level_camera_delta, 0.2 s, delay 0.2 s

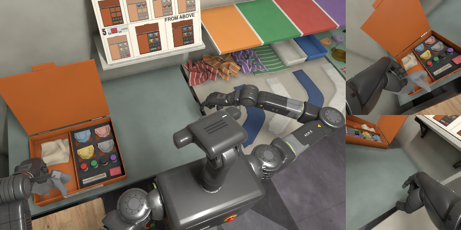R 233 964 597, -16 98 -7, -86 -11 49, 28, tips 15 17 124, 15 76 126, 6 43 74, -10 40 66, -22 40 59. L -383 861 247, 2 100 -6, 34 -6 -94, 1, tips 14 -40 123, 21 -56 125, 5 -56 125, -13 -51 122, -28 -53 109. Base. Camera 1901, 6 86 51, 100 -7 0

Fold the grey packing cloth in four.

R500500500t500500500i500500500m500500500r500500500l501500500 L505507479496500498499t503487495i499509497m500505498r500499500l500499500 B500500500
